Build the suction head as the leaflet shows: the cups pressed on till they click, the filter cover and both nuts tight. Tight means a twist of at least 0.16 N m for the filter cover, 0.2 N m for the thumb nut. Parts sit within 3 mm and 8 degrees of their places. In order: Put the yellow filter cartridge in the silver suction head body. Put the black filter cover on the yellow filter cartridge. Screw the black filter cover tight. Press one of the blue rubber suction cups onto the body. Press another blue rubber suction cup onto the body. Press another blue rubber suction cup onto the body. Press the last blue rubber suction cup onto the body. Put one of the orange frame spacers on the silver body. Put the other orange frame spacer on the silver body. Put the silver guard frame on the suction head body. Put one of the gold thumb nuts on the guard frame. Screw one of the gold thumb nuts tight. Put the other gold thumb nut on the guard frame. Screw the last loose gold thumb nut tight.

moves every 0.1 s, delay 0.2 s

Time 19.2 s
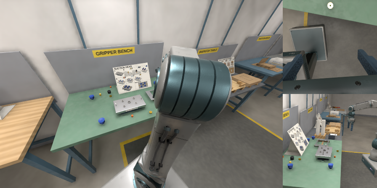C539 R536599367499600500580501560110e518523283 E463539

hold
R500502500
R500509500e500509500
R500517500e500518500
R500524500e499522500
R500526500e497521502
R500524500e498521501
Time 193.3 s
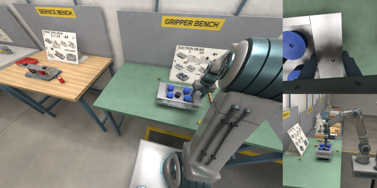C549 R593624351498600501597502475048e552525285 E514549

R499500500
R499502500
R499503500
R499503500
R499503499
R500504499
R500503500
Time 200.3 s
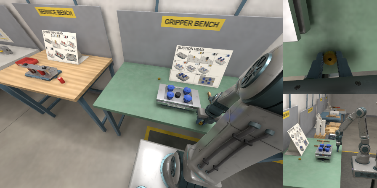C549 R594645314499600500597501475025e553521273 E514549

R500474500501489500500
R499477502500484500500
R500479502500482500500
R500481502500481500500
R500481502500481500500
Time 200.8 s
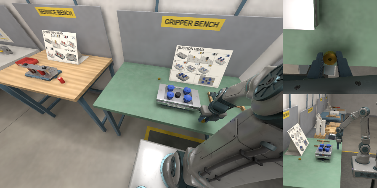C549 R594635314499600501600501490025e551520264 E514549

R499481503500482500500
R499481502500482500500
R500481502500482500500
R500481502499482500500
R500481502500481500500
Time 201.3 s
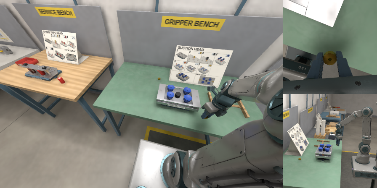C549 R594625315499600501597501525025e549519256 E514549

R500482503500481500500
R501485505500482500500
R500491510500482500500
R500495513500482500500
R500497514500481500500
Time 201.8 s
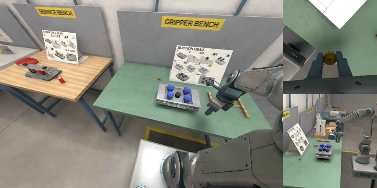C549 R594615317499600500583501556025e548519252 E514549

R500497515500481500500
R500498515500482500500
R500498516500482500500
R499498515500482500500
R499497515501482500500
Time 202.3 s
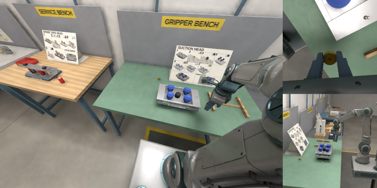C549 R594614324499600499561501579025e549519258 E514549

R500498516501482500500
R500498516500482500500
R500498515500481500500
R500497515500481500500
R500498515500482500500
